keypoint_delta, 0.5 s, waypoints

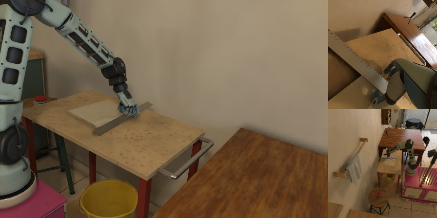R -116 494 1084, -15 99 8, 88 17 -43, 30, tips 13 10 91, 13 69 92, 5 36 63, -8 34 56, -18 32 50. Camera 1304, 4 38 92, 100 -10 0

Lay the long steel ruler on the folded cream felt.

R500511500496500502504502498t500500500i500499500m500500500r500500500l500500500
